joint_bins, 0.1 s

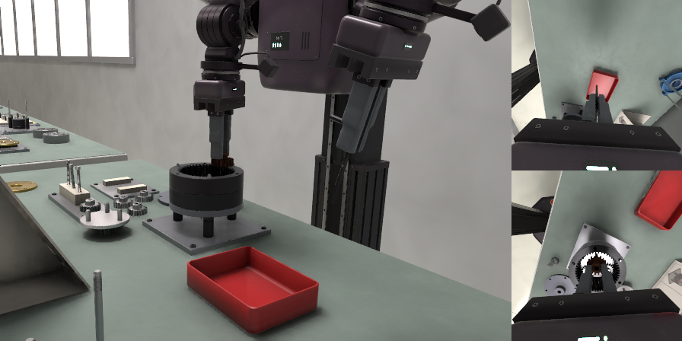R joints 108 -5 -107 92 -71 18 68, 393 99 150, 0 0 -100, 87 49 0, 16. L joints 142 70 -143 91 -81 29 24, 460 428 222, 4 -26 -97, 99 14 0, 5. Torso joints 776. Base. Camera 855 725 293, -64 -74 -22, -76 65 4

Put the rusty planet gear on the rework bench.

127 135 128 133 127 126 133 1 128 128 128 128 128 128 128 0 128 128 128 128
